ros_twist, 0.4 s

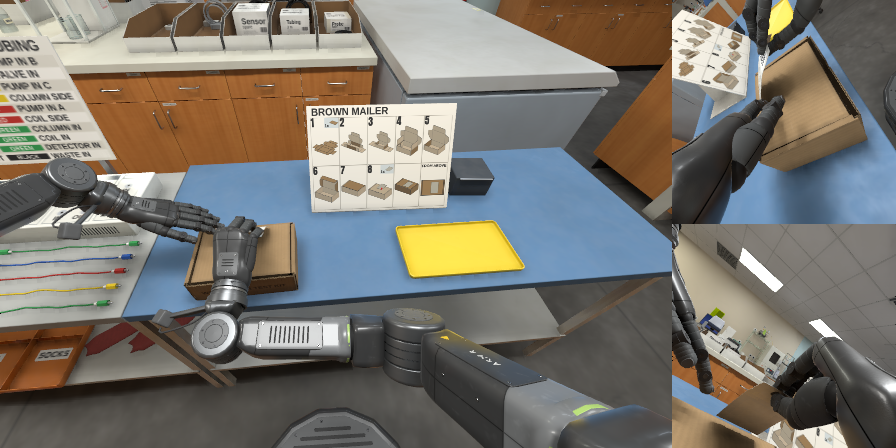R 473 180 960, 88 -3 -47, 47 -1 88, 0, tips 16 40 123, 22 49 125, 4 52 124, -12 51 121, -28 49 109. L 498 351 894, 0 0 -100, -24 97 0, 30, tips 55 -104 75, 27 -143 96, 4 -153 102, -18 -145 98, -40 -123 85. Base. Head -3 46. Camera 87 0 1399, 67 -4 -74, -5 -100 0

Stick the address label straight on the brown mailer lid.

right_twist: {linear: {x: -0.004, y: 0.002, z: -0.021}, angular: {x: 0.00, y: 0.00, z: 0.00}}
right_gripper: {position: 0.000}
right_thumb: {thumb_x: 0.000, thumb_y: 0.000, thumb_z: 0.000}
right_index: {index_x: 0.000, index_y: 0.000, index_z: 0.000}
right_middle: {middle_x: 0.000, middle_y: 0.000, middle_z: 0.000}
right_ring: {ring_x: 0.000, ring_y: 0.000, ring_z: 0.000}
right_little: {little_x: 0.000, little_y: 0.000, little_z: 0.000}
left_twist: {linear: {x: 0.000, y: 0.000, z: 0.000}, angular: {x: 0.00, y: 0.00, z: 0.00}}
left_gripper: {position: 0.030}
left_thumb: {thumb_x: 0.000, thumb_y: 0.000, thumb_z: 0.000}
left_index: {index_x: 0.000, index_y: 0.000, index_z: 0.000}
left_middle: {middle_x: 0.000, middle_y: 0.000, middle_z: 0.000}
left_ring: {ring_x: 0.000, ring_y: 0.000, ring_z: 0.000}
left_little: {little_x: 0.000, little_y: 0.000, little_z: 0.000}
cmd_vel: {linear: {x: 0.000, y: 0.000}, angular: {z: 0.000}}
head: {pan: 0.00, tilt: 0.00}
